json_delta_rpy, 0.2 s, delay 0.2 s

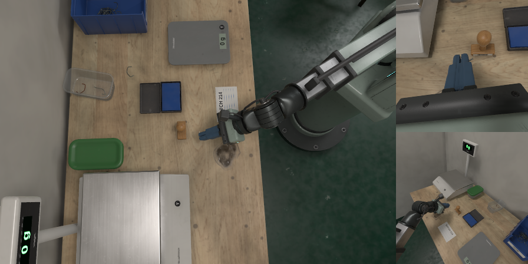R 294 734 95, 46 64 -61, 81 -58 0, 1. Camera 185 893 1035, 14 -16 -98, -73 -68 1

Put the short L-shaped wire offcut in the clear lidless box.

{"arm": {"position": {"x": 41.2, "y": 21.8, "z": 12.7}, "rotation": {"roll": 0.2, "pitch": -0.2, "yaw": -1.9}, "grip": 0.00}}
